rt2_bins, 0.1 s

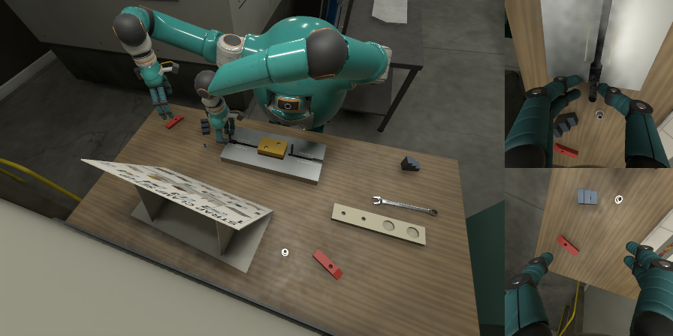R 337 -372 163, 0 0 -100, 88 47 0, 108, tips 0 -63 146, 12 61 147, -12 62 147. L 338 -174 49, -8 0 -100, 99 8 -8, 24, tips 0 21 146, 12 -20 147, -12 -20 147. Base. Camera 789 146 660, -48 -26 -84, -34 94 -9

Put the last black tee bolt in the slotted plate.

0 128 128 128 128 128 128 37 128 128 128 128 128 128 128 128 128 126 128 128 127 129 122 206 128 128 128 128 128 128 128 128 128 128 128 128
